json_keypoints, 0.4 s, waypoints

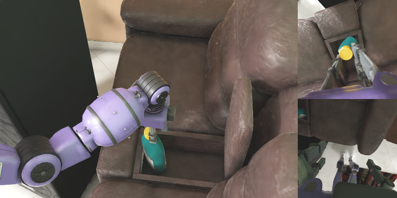R 555 86 864, 0 0 -100, 0 -100 0, 128. L 655 563 631, 3 2 -100, 7 100 2, 37. Camera 697 29 1610, -6 56 -83, 99 12 0
{"right": {"points": [554.4, 85.5, 983.7, 555.0, 159.9, 863.9, 554.9, 12.0, 863.4]}, "left": {"points": [650.9, 561.3, 750.5, 656.8, 591.5, 631.1, 652.7, 534.8, 630.1]}}

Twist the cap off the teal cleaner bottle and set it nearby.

{"right": {"points": [556.2, 87.1, 982.7, 556.5, 161.2, 862.8, 556.3, 13.3, 862.7]}, "left": {"points": [661.6, 579.6, 745.1, 655.0, 587.1, 625.1, 669.3, 573.0, 625.1]}}
